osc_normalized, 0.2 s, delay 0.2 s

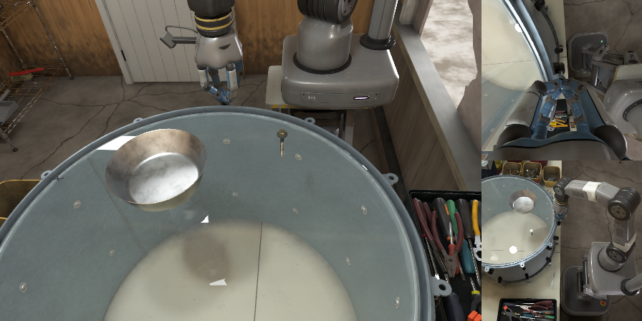R 300 -201 377, 0 0 -100, -63 77 0, 4, tips 0 -7 124, 7 0 124, 0 10 124, -10 0 124. Camera 822 -83 751, -68 -13 -72, -11 99 -8

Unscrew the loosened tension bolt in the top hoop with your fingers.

[0.003, 0.003, 0.014, 0.006, -0.010, -0.628, 0.94, 0.000, 0.008, -0.012, 0.017, 0.000, -0.002, 0.000, 0.000, 0.000, 0.000, 0.000, 0.000]
